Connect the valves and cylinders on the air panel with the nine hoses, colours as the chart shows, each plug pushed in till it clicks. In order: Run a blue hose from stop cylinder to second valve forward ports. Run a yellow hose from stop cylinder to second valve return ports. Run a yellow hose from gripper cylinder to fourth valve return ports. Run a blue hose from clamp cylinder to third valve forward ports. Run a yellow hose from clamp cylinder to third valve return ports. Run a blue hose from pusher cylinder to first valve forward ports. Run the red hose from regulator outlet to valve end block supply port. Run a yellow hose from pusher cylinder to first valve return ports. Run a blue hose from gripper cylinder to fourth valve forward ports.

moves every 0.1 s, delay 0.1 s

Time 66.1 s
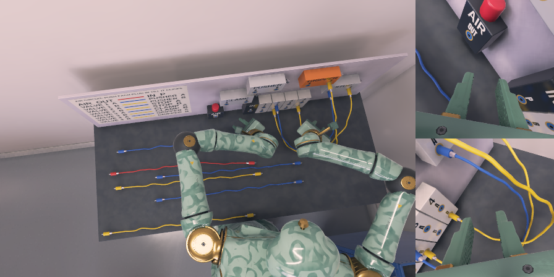C576 R602769329548571551573500432030e638713268 L523791338462571559564473572030e474733301

B496513508
B493523516
B490533523
B488540528
B486543531
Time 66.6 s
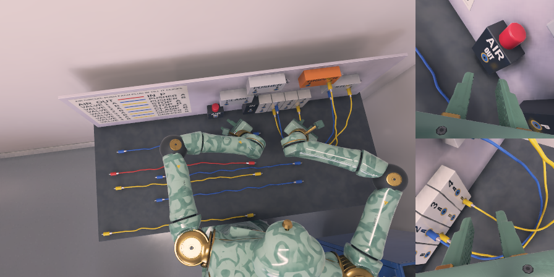C576 R586769330545571554576500435030e624713272 L506791336459571558560474575030e459733297

B486544531
B488541528
B489536525
B492527519
B495517511
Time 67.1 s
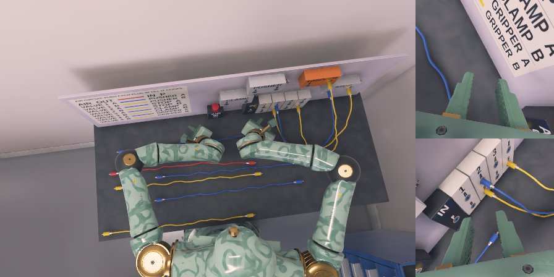C576 R546769332540571558583500443030e591713277 L467791328453571553552473581030e425733285

hold
hold
hold
hold
hold
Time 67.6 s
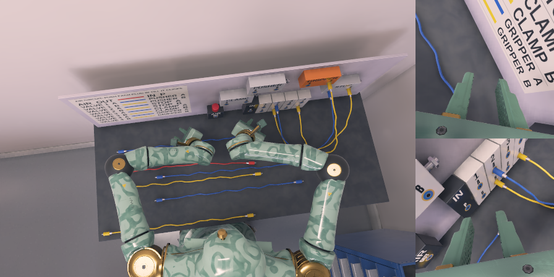C576 R540770331538571559584500445030e585713278 L460791327452571552550474582030e419733282

hold
hold
hold
hold
R500503499500502500500 L495501498499499500500
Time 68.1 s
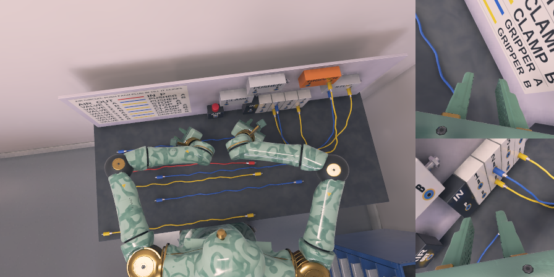C576 R540769331538571559584500445030e585713278 L460791327452571552550473582030e419733282

R500508499500505500500 L487503496498496501500
R499519499500510500500 L471508492497492502500
R499529500500515500500 L457512489495488502500
R499534500500518500500 L450514487493486502500
R499536499500519500500 L448514486493485503500
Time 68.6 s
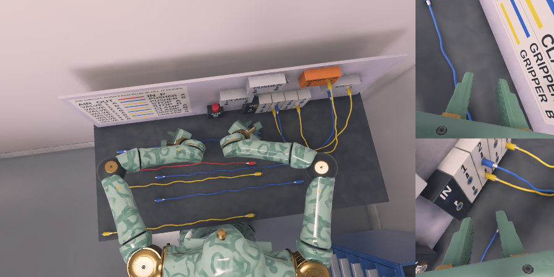C576 R540780331549571551572500431030e579717280 L445795323444572540538480590030e413733280

R498536498500519500500 L447514486493485503500
R498535498500519500500 L447514486493485503500
R498530499500519500500 L448511485493485503500
R498526499500518500500 L449508486494485503500
R498525498500516500500 L455510488494486503500
